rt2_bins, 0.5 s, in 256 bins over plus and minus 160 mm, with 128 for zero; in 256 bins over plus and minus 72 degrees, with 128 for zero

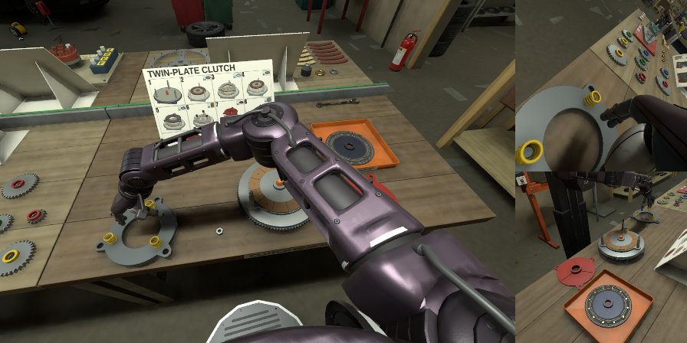R 425 221 937, 2 -12 -99, 13 98 -11, 81, tips 13 -11 103, 20 89 104, 5 90 105, -8 33 56, -18 33 50. Base. Head -13 52. Camera 124 -17 1436, 60 -14 -79, -23 -97 0

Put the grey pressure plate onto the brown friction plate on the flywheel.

0 128 132 104 127 127 140 0 128 128 128 128 128 128 128 128 128 128 128 128 128 128 128 128 128 128 128 128
